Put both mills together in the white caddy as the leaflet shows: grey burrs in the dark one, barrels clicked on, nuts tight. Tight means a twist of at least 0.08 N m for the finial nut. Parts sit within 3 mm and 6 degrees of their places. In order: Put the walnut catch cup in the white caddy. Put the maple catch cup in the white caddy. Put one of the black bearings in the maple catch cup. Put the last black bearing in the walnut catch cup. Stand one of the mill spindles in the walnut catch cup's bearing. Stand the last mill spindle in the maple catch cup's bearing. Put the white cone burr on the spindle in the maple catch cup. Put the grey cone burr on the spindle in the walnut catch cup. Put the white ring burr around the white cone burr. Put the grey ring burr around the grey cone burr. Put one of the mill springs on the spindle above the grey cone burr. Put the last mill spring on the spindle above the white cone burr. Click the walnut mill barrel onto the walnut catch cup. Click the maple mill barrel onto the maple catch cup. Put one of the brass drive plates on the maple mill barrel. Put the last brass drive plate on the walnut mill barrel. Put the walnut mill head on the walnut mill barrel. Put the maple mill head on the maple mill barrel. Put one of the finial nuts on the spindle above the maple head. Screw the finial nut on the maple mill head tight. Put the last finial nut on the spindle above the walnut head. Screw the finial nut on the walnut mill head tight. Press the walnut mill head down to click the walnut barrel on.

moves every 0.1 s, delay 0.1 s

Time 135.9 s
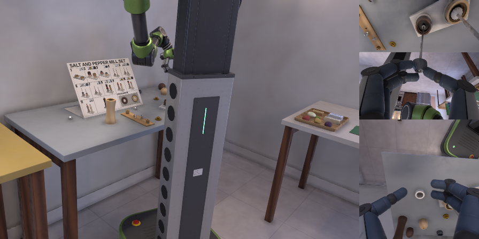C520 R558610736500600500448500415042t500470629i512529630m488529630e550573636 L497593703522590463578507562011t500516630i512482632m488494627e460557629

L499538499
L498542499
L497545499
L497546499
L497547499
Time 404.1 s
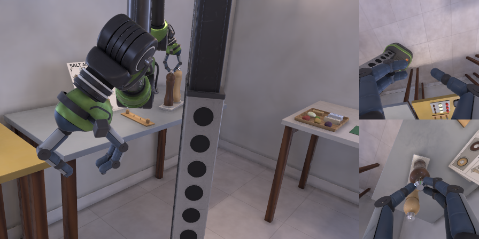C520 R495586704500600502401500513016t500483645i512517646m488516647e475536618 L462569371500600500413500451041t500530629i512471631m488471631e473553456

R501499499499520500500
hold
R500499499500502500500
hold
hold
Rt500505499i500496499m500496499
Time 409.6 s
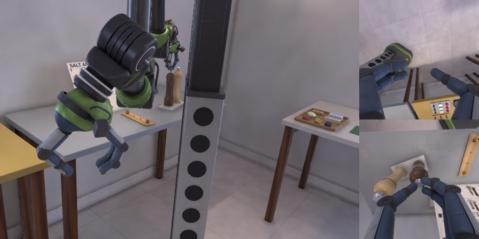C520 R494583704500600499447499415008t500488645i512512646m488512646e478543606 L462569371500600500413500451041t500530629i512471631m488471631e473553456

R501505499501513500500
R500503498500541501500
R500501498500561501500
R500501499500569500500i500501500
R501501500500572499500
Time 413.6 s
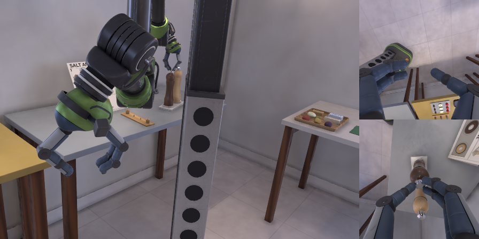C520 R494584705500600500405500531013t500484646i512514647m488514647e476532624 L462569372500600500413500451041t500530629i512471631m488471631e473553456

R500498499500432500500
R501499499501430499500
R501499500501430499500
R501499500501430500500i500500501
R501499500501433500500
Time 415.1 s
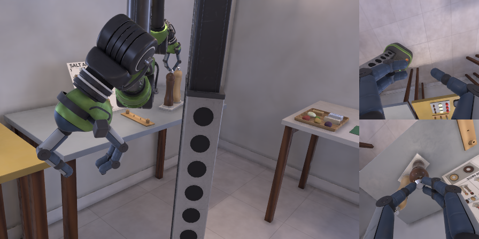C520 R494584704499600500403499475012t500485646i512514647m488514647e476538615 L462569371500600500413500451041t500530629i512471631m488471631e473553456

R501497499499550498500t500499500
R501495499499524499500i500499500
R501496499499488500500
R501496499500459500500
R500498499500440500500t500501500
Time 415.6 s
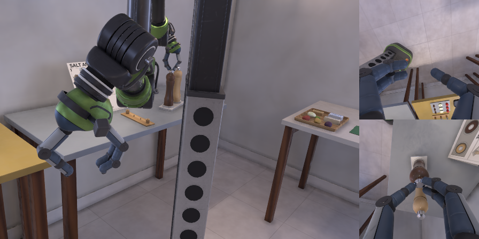C520 R494584705500600500405500531013t500484646i512514646m488514647e476532624 L462569372500600500413500451041t500530629i512471631m488471631e473553456

R500498498500432499500
R500498499500430499500
R501499500501430499500
R501499501501430500500
R501500501501433500500
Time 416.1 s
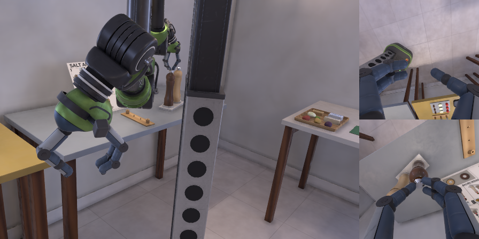C520 R494583704500600499418499443012t500485646i512514646m488514647e476541610 L462569371500600500413500451041t500530629i512471631m488471631e473553456

R501502500502452500500
R501504500502477500500
R501504499501513500500
R500502498500542501500
R500501498500560500500
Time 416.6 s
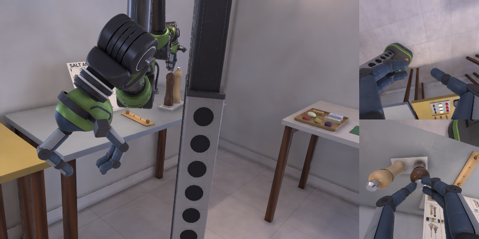C520 R494584705500600500461500408012t500485646i512514646m488514647e478544605 L462569371500600500413500451041t500530629i512471631m488471631e473553456

R501501499500569500500
R501501500500571499500i500501501
R501501500500572499500
R501501499500572499500
R501501498500569498500t500500499i500501500
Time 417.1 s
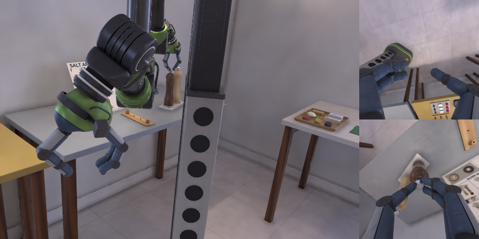C520 R494584704499600500403499475012t500485646i512514647m488514647e476538615 L462569371500600500413500451041t500530629i512471631m488471631e473553456

R501500498499550498500
Rm500500499
R501500499499511499500
R501500499
Rm500499500
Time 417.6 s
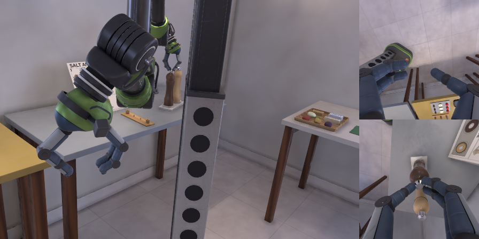C520 R494584704500600500407500537013t500484645i512514646m488514646e476531624 L462569371500600500413500451041t500530629i512471631m488471631e473553456

hold
R501499499t500501501i500501501
R501497499
R500496500500488501500
R500496500500467501500
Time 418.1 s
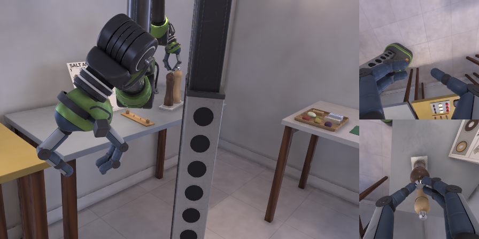C520 R494584704501600500407500538013t500485646i512515647m488514646e476531625 L462569371500600500413500451041t500530629i512471631m488471631e473553456

R500498500500446501500
R501498500500435500500i500499499
R501498499500430499500
R501498500501429499500
R501499500501429500500
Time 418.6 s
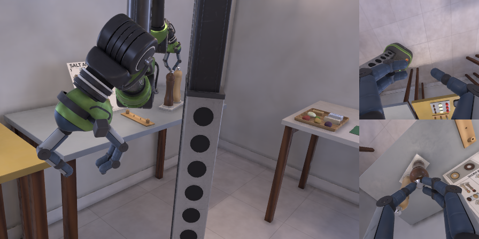C520 R494584705499600499408499461012t500485646i512514646m488514646e476538615 L462569371500600500413500451041t500530629i512471631m488471631e473553456

R501499500501430500500
R501501500502442500500
R501503500502463500500
R501505500502495500500
R501503499501528500500
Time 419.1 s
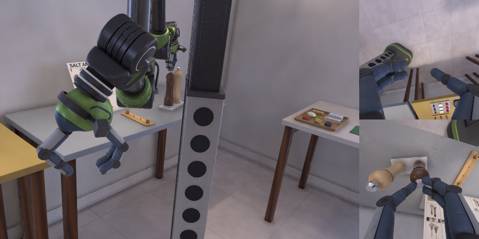C520 R494584705501600499464500407012t500485646i512514646m488514646e478543605 L462569371500600500413500451041t500530629i512471631m488471631e473553456

R500502498500553501500
R500501499500566500500m500500501
R500501500500571500500t500499500i500500501
R501501500500572499500t500499499
R501501499500572499500
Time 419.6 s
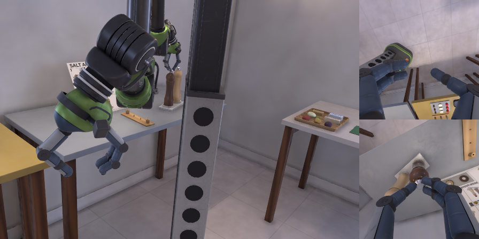C520 R494584705499600500410499456013t500485646i512514646m488514647e476541610 L462569371500600500413500451041t500530629i512471631m488471631e473553456

R501501498499572498500t500500499
R501499498499560498500
R502496498499539498500t500501500i500501501
R502495499499507499500m500500499
R501496500499473500500t500502500i500501500
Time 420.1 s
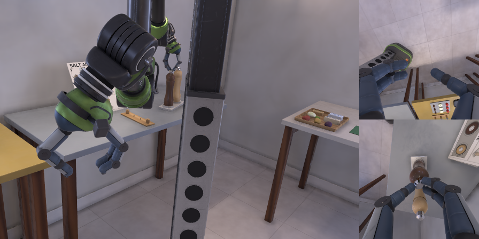C520 R494584704500600500406500535013t500484645i512514647m488514647e476531624 L462569371500600500413500451041t500530629i512471631m488471631e473553456

R500497500500448500500t500501500
R500498499500435500500i500500499
R500498498501431500500
R501499499501429500500
R501499500501429500500
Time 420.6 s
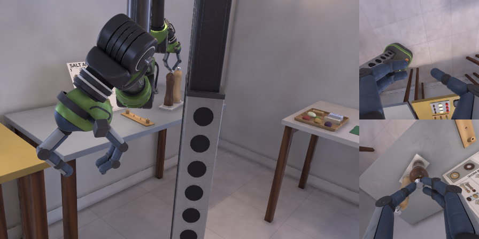C520 R494584705499600499408499461012t500485645i512514646m488514646e476538615 L462569371500600500413500451041t500530629i512471631m488471631e473553456

R501499500501429500500
R501500501502442500500
R501503500502463500500
R501504500502495500500
R501503499501528500500
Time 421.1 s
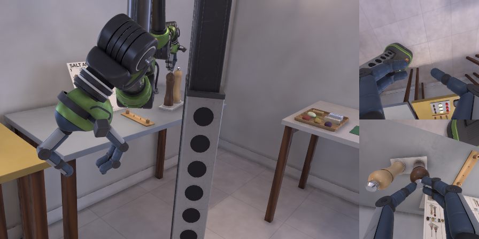C520 R494584705500600499465499406012t500485645i512514646m488514646e479543605 L462569371500600500413500451041t500530629i512471631m488471631e473553456

R500502498500553500500
R500501499500566500500
R501501499500570499500t500500501m500499501
R501501500500571499500
R501501499500572499500i500500501
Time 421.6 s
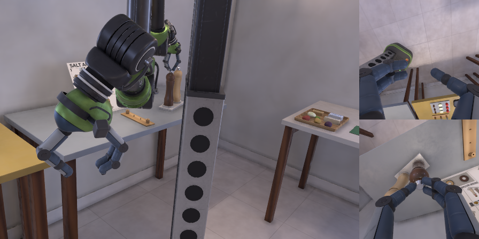C520 R494585704499600500410499456013t500485645i512514646m488515647e476541610 L462569371500600500413500451041t500530629i512471631m488471631e473553456

R501501499499572499500m500499500
R501499498499560499500
R501497498498538499500
R501496499499506499500
R501497500499472500500
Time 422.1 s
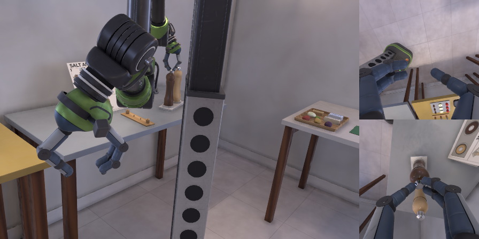C520 R494584704500600500406500535013t500484646i512514647m488514647e476531624 L462569371500600500413500451041t500530629i512471631m488471631e473553456

R500498500500448500500t500500499
R500498499500435500500t500500499
R500498499501431499500i500500499
R501498499501429499500
R501499500501429500500
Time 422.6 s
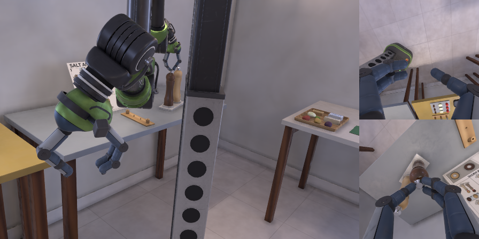C520 R494584705499600499408499461012t500485645i512514647m488514647e476538615 L462569371500600500413500451041t500530629i512471631m488471631e473553456

R501499500501429500500
R501500501502442500500
R501503500502463500500
R501504500501495500500
R501504499500528500500
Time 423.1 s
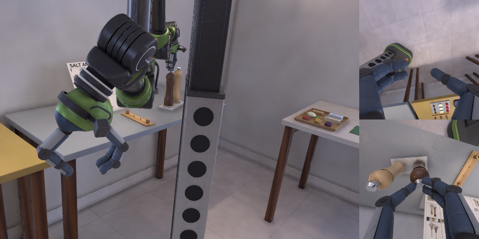C520 R494584705500600499465500406012t500485645i512514646m488514647e478543605 L462569371500600500413500451041t500530629i512471631m488471631e473553456

R501502498500553500500
R501501499500566500500
R501501499501571499500i500500501
R501501499500572499500t500501501
R501501499500572499500m500500499
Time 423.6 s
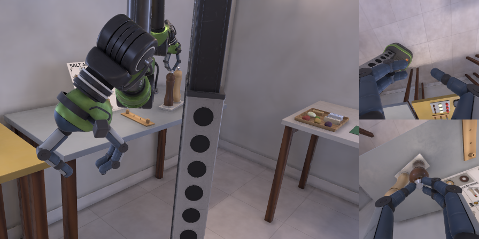C520 R494585705499600500410499456013t500484645i512514646m488514647e476541610 L462569371500600500413500451041t500530629i512471631m488471631e473553456

R501500499499572499500
R501501499499560498500
R501501498499539498500
R501501498m500500501
hold
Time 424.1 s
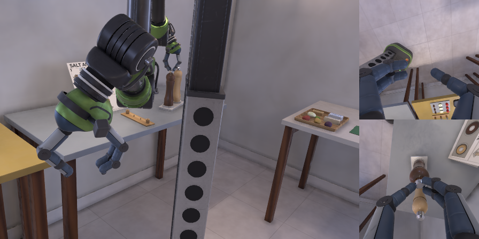C520 R494585705500600500406500535012t500485646i512514647m488514646e476531624 L462569371500600500413500451041t500530629i512471631m488471631e473553456

hold
Rt500500499
hold
R500499499
R500496499500497500500i500499500
R500496499500478500500
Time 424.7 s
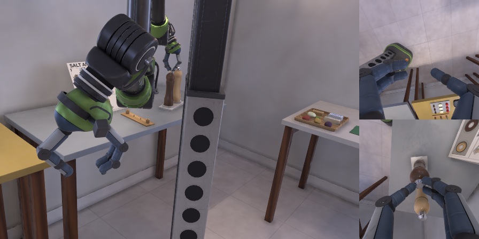C520 R494584704500600500407500537013t500485645i512514647m488514647e476531625 L462569371500600500413500451041t500530629i512471631m488471631e473553456

R500497500500456501500i500499499
R500498499500439500500
R501498499500432500500
R501498499501430499500i500501500
R501499500501430500500
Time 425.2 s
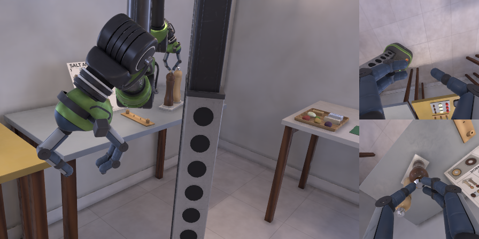C520 R494584705499600499405499470012t500485645i512513646m488514647e475537616 L462569371500600500413500451041t500530629i512471631m488471631e473553456

R501499500501430500500
R501500500501433500500
R501502500502452500500
R500504500502477500500
R500504499501513500500
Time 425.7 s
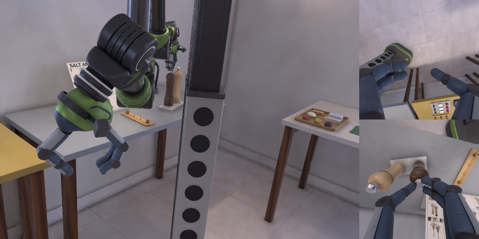C520 R494584705500600499463499407012t500485645i512514646m488514647e478543605 L462569371500600500413500451041t500530629i512471631m488471631e473553456

R500502498500542501500
R501501498500561500500
R501501499500569500500t500500501
R501501500500571499500i500500501
R501501500500572499500m500500499
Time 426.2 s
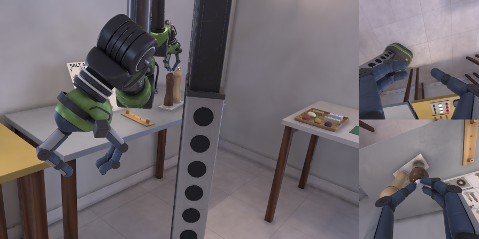C520 R494585704499600499415498447012t500485645i512514646m488514647e477541609 L462569371500600500413500451041t500530629i512471631m488471631e473553456

R501501499499572498500
R502500499499569498500
R501498499499550498500
R501496499499524499500
R501496499499488500500
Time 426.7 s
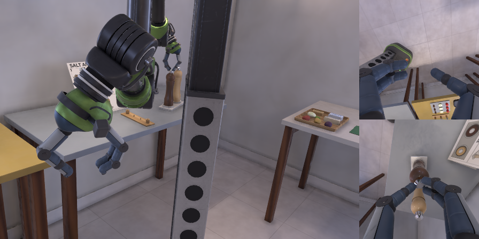C520 R494584704500600500406500533013t500485646i512514647m488514646e476532623 L462569371500600500413500451041t500530629i512471631m488471631e473553456

R501497499500459500500m500500501
R500498499500440500500
R500498498500432500500t500500499
R500498499501430500500
R501499500501430500500
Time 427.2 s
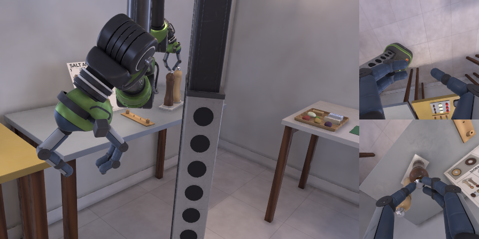C520 R494584705499600499405498470013t500485646i512514647m488514647e475537616 L462569371500600500413500451041t500530629i512471631m488471631e473553456

R501499500502430500500
R501500501502433500500
R501502501502452500500
R501504500502477500500
R501504499501513500500
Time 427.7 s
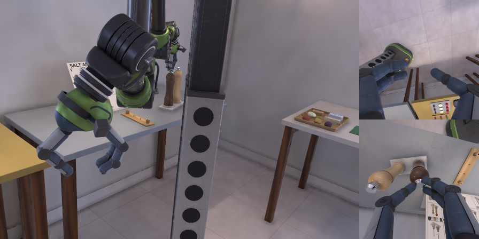C520 R494584705500600499463499407013t500485645i512514647m488514647e478543605 L462569371500600500413500451041t500530629i512471631m488471631e473553456

R500502498500541500500i500500499
R500501498500561500500
R501501499500569499500m500500499
R501501500500572499500
R501501500500572499500
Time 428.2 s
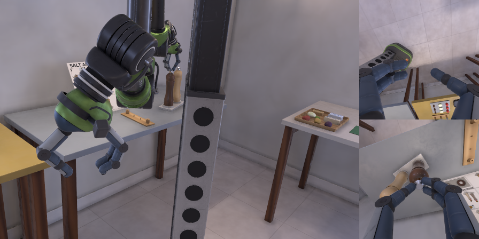C520 R494585704499600499415499447013t500484645i512514646m488514647e476541609 L462569371500600500413500451041t500530629i512471631m488471631e473553456

R501500499500572499500t500501501
R501499498499569498500m500499500
R502497498499550498500
R501496498499525499500i500500501
R501496499499489499500t500501500
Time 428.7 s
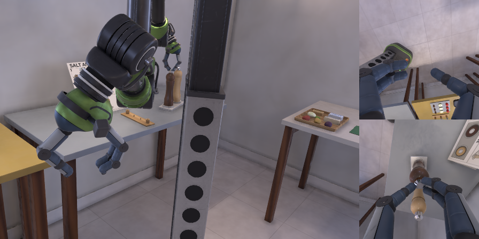C520 R494585704500600500405500533013t500485646i512514646m488514646e476532623 L462569371500600500413500451041t500530629i512471631m488471631e473553456

R500497500499459500500i500500501
R500498499500440500500
R501498499500432500500
R501498499501430500500t500500499i500500499
R501498500501429500500
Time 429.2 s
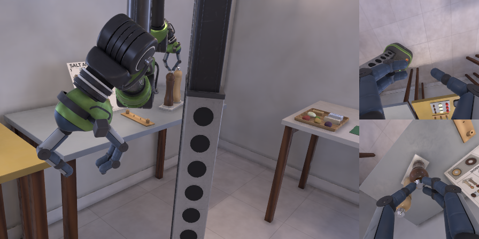C520 R494584705499600499404499470012t500485646i512514647m488514646e475537616 L462569371500600500413500451041t500530629i512471631m488471631e473553456

R501499500501429500500
R501500500502433500500
R501502500502452500500
R501505500502478500500
R501504499501513500500
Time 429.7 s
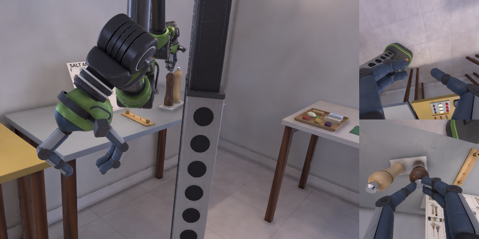C520 R494584705500600499463499407012t500485645i512514646m488514646e478543605 L462569371500600500413500451041t500530629i512471631m488471631e473553456

R500502498500542500500
R500501498500560500500
R501501499500569500500t500500501i500500501
R501501500500571499500
R501501500500572499500
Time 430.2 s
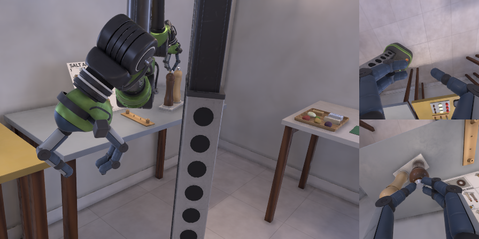C520 R494585704499600500415499447012t500485645i512514646m488514646e477541609 L462569371500600500413500451041t500530629i512471631m488471631e473553456

R501501499499572498500
R502501499499569498500
R502501498499550498500
R501501498499528499500
R501501498
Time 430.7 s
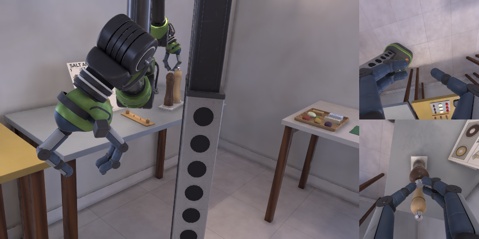C520 R494585704500600500405500532012t500485646i512514647m488514646e476532623 L462569371500600500413500451041t500530629i512471631m488471631e473553456

R500501498499504500500
hold
Ri500499500
R501501499m500500501
R501500499t500500499
R501497499
R500496499500488500500
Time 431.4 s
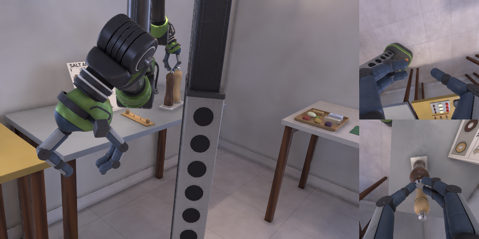C520 R494585704500600500407500537013t500485646i512514647m488514647e476530625 L462569371500600500413500451041t500530629i512471631m488471631e473553456

R500497499500467500500
R500498499500447500500
R500498499501435500500
R501498499501431500500
R501498499501429500500i500501500
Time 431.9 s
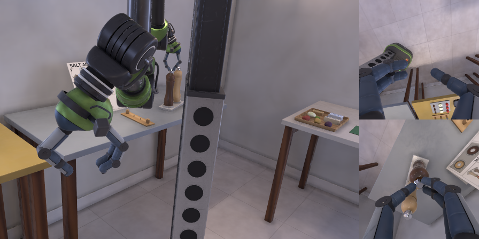C520 R494584705499600499401499490012t500485645i512513647m488514647e475536618 L462569371500600500413500451041t500530629i512471631m488471631e473553456

R501499500501429499500
R501499500501429500500
R501501500502442500500
R501503500502464500500
R501504500502495500500
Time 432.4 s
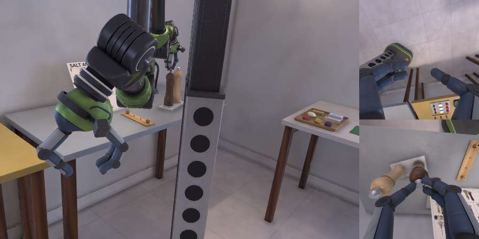C520 R494584705500600498454498411012t500485645i512514647m488514647e478543606 L462569371500600500413500451041t500530629i512471631m488471631e473553456

R500503499501528500500
R500502498500552500500t500500501m500500499
R500501499500566500500
R501501500500571500500
R501501500500572499500
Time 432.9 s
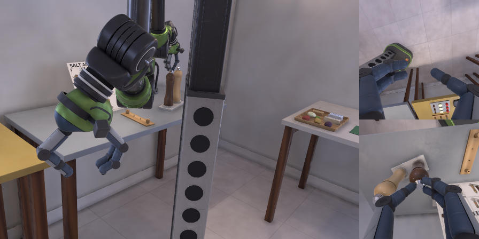C520 R494585704499600499428499431013t500484646i512514647m488514647e477542608 L462569371500600500413500451041t500530629i512471631m488471631e473553456

R501501499500572499500
R501501498499572498500
R501499498499560498500m500499500
R501496499499539498500t500501500
R501496499499507499500m500498500
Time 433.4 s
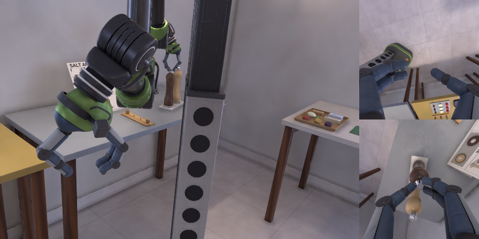C520 R494585704499600500402499522014t500484646i512514647m488515647e475533622 L462569371500600500413500451041t500530629i512471631m488471631e473553456

R501496500499473500500t500502499
R500497499500448500500t500501499m500499500
R501498499500435500500
R501498499500431500500
R501499499501430500500m500501500
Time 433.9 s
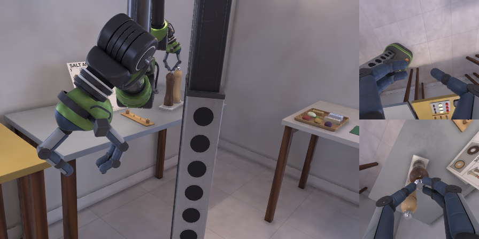C520 R494584705499600499401499490012t500485645i512514647m488513647e475536617 L462569371500600500413500451041t500530629i512471631m488471631e473553456

R501499500501429500500
R501499500501429500500
R501500500502441500500
R501503500502463500500
R501505500502495500500
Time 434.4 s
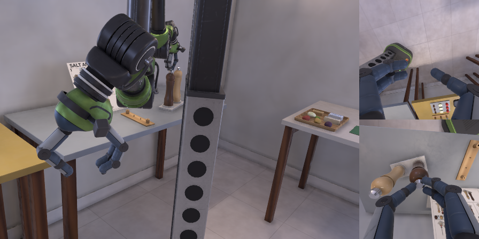C520 R494584705500600498454499411012t500485645i512514647m488514647e478543605 L462569371500600500413500451041t500530629i512471631m488471631e473553456

R501503499500529500500
R500502498500553500500
R500501499500566500500t500499501
R500501500500570499500m500499500
R501501500500572499500
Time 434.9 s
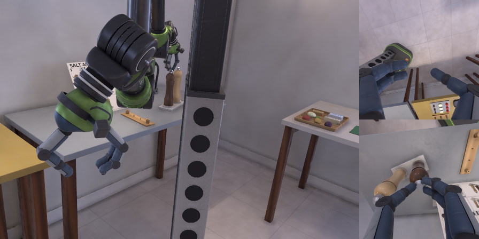C520 R494585704499600499428499431013t500485645i512514647m488515647e477542608 L462569371500600500413500451041t500530629i512471631m488471631e473553456

R501501499500572499500i500499500
R502501498500573499500
R501499498499560498500t500501500
R501497498499539498500
R501496499499506499500
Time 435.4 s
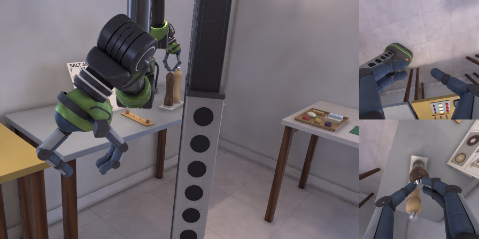C520 R494585704499600501403499522014t500484646i512514647m488514647e476533622 L462569371500600500413500451041t500530629i512471631m488471631e473553456

R501496500499473500500m500499500
R501497500499448500500t500501499
R500498499500435500500t500501499
R500498498501431500500
R501498499501430500500
